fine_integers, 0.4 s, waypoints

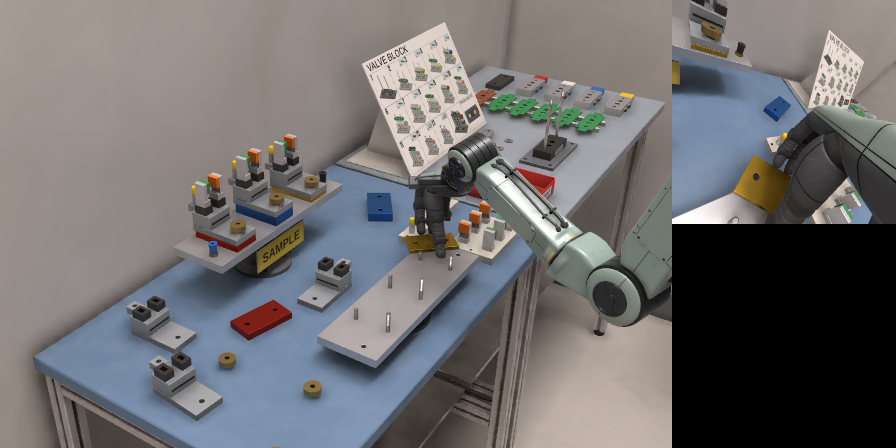R 572 -330 931, 10 -2 -100, 48 -88 6, 69, tips 12 -28 140, 28 59 146, 5 60 145, -12 37 94. Base. Camera 256 1074 1763, 30 -82 -50, -94 -34 0
57233,-33040,93105,30009,7677,1367,6884,1202,-2846,14033,2791,5939,14644,531,5956,14459,-1196,3697,9391,0,0,0

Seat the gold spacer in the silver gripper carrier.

57228,-33036,96010,29715,8771,1306,6755,1211,-2791,14086,2815,5925,14644,634,6110,14663,-1191,3659,9451,0,0,0
